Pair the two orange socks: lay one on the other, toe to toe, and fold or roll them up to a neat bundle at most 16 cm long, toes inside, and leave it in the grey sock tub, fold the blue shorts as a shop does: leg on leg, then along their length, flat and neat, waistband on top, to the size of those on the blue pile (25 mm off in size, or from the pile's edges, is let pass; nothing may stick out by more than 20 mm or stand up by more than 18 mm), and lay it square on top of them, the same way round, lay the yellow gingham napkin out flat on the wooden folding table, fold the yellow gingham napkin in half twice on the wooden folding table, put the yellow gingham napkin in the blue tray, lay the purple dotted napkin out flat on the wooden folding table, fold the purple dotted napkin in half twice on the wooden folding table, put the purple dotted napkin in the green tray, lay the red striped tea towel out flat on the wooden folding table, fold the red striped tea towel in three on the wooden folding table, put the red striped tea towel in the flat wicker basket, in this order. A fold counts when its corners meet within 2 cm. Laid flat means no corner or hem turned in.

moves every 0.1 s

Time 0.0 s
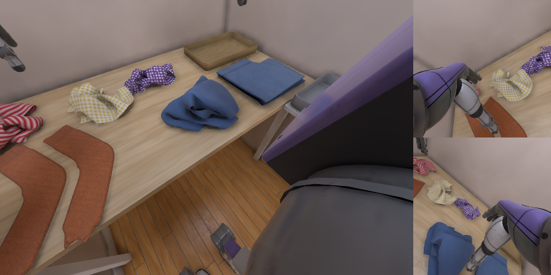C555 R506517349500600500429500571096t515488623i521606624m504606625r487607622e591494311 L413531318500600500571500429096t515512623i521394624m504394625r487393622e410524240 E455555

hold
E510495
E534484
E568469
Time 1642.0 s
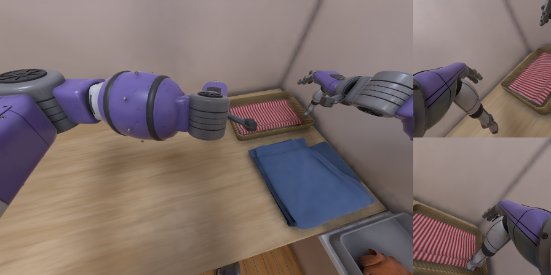C554 R583580350501593537502463593096t515488623i521605624m504607626r487607622e624533248 L509580336504593537491538408096t515512623i524394624m506394625r490460566e429542299 E500554

B467499499
B457499499
B448498499
R500499498 B442498500
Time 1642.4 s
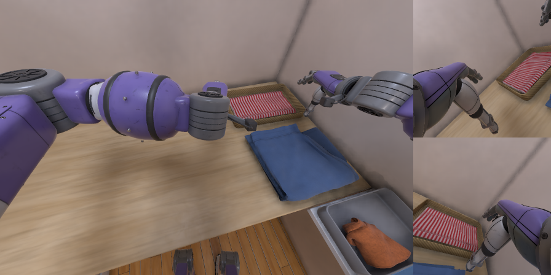C554 R583580350501593537502463593096t515488623i521605624m504607626r487607622e624533250 L509580336504593538491538408096t515512623i524394624m506394625r490460566e429542302 E500554

B437498499
B435498499
B432497499
B434497499
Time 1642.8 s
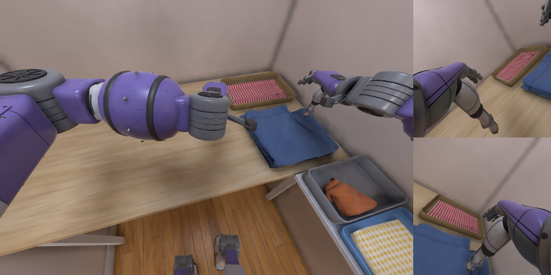C554 R583580350501593537502462593096t515488623i521605624m504607626r487607622e624533251 L509580336504593538491538408096t515512623i524394624m506394625r490460566e429542303 E500554

B437498499
B441498499
B449498500
B455499500
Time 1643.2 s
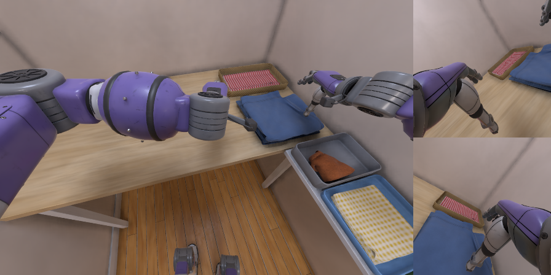C554 R583580350501593538502462593096t515488623i521605624m504607626r487607622e624533250 L509580336504592538491538408096t515512623i524394624m506394625r490460566e429542302 E500554

B465499500
B476499499
B488500499
hold
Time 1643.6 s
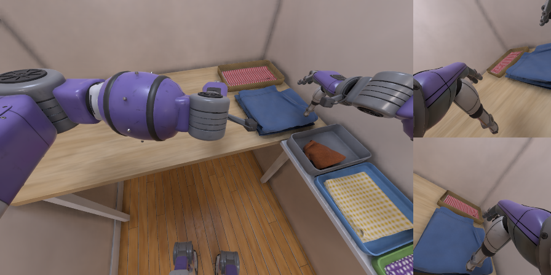C554 R583580350501593538502462593096t515488623i521605624m504607626r487607622e624533248 L509580336504592538491538408096t515512623i524394624m506394625r490460566e429542300 E500554

hold
hold
hold
hold
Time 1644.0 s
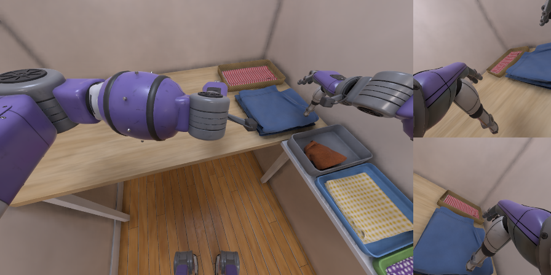C554 R583580350501593537502463593096t515488623i521605624m504607626r487607622e624533248 L509580336504593538491538408096t515512623i524394624m506394625r490460566e429542299 E500554

hold
hold
E499500
E485499
E460497
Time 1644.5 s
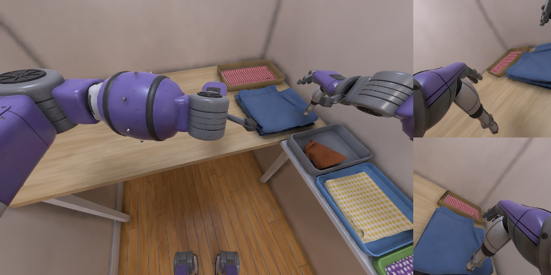C554 R581580351500593537501463593096t515488623i521605624m504607626r487607622e624533249 L508580336503593538492538408096t515512623i524394624m506394625r490460566e428542298 E499554

E427495
E396492
E371490
E354489
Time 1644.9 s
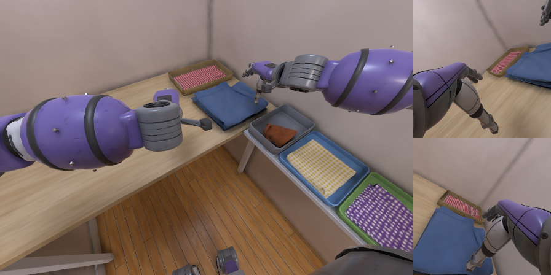C552 R531580372486593535466463586096t515488623i521605624m504607626r487607622e609534293 L468581331489593536527538411096t515512623i524394624m506394625r490460566e409543265 E477553

E348488
E352489
E366490
E390492
